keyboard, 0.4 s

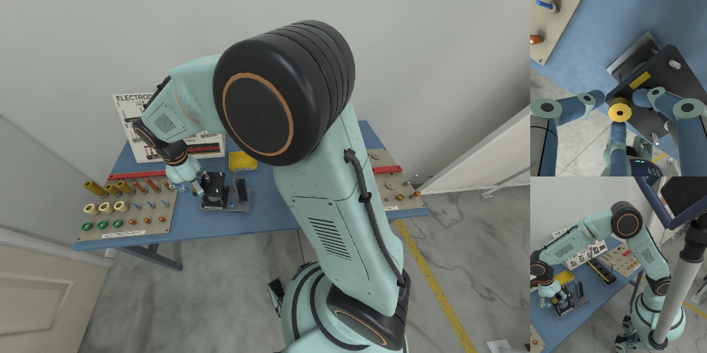R -240 511 319, 0 100 0, 96 0 27, 35, tips 0 -25 146, 23 13 146, -22 13 146. Base. Head -24 54. Camera 1520, 0 81 58, 100 0 0

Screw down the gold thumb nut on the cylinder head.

> q48 x1 index -2 0 0
